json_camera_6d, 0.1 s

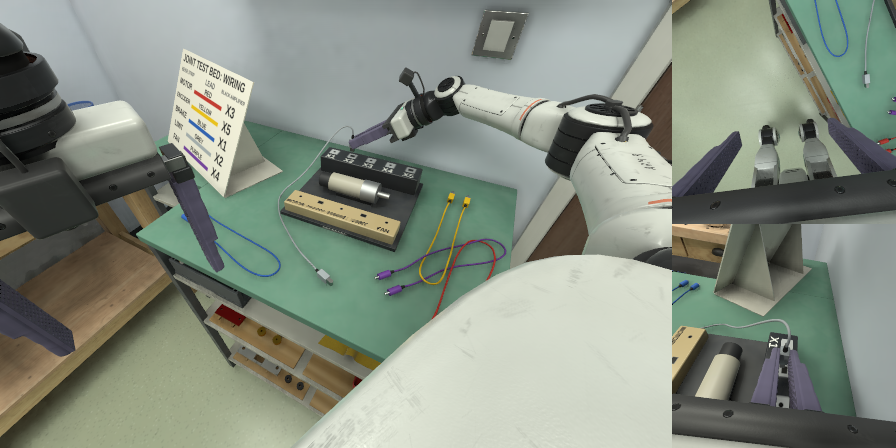R 54 -222 771, -74 18 65, 42 -63 66, 13. L -188 68 281, 0 72 69, 76 -45 46, 128. Base. Head -40 44. Camera 489, 0 -72 -69
{"right": {"position": [0.054, -0.222, 0.771], "rotation": [-0.525, -0.758, -0.387, 0.421, -0.627, 0.656], "gripper": 0.013}, "left": {"position": [-0.188, 0.068, 0.281], "rotation": [-0.646, -0.530, 0.550, 0.763, -0.449, 0.465], "gripper": 0.128}, "base": [0.000, 0.000, 0.000], "head": [-0.702, 0.766]}

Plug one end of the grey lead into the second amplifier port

{"right": {"position": [0.054, -0.222, 0.779], "rotation": [-0.519, -0.760, -0.390, 0.422, -0.625, 0.656], "gripper": 0.000}, "left": {"position": [-0.188, 0.068, 0.281], "rotation": [-0.646, -0.529, 0.550, 0.763, -0.448, 0.465], "gripper": 0.128}, "base": [0.000, 0.000, 0.000], "head": [-0.702, 0.766]}
